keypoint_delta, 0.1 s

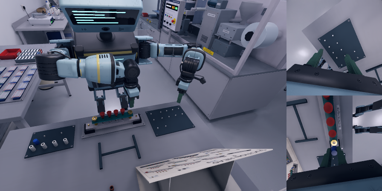R -39 502 541, 0 100 0, -38 0 92, 18. L 251 505 619, 0 100 0, -45 0 -89, 70. Base. Camera 657, 4 63 77, 100 -6 0

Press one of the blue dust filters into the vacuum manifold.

R525534508495500517508500483 L500500500
